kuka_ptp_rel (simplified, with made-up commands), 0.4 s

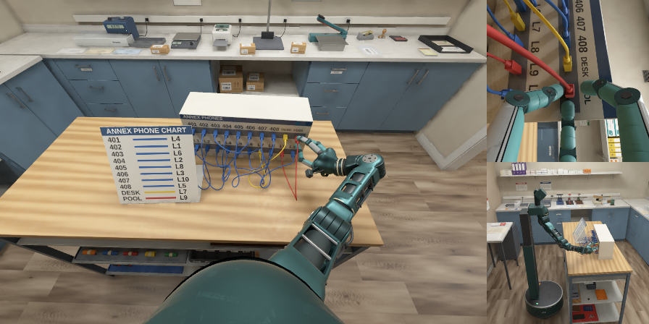R joints 45 48 51 59 -108 -49, 628 -220 153, 82 58 0, 32 -45 84, 24, tips 0 -16 152, 24 14 152, -15 8 153. Torso joints 670. Base. Head 0 50. Camera 107 0 661, 64 0 -77, 0 -100 0

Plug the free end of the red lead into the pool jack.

PTP_REL {A1 0.27, A2 -1.59, A3 2.99, A4 0.42, A5 -0.96, A6 1.14}
GRIP(23.5)
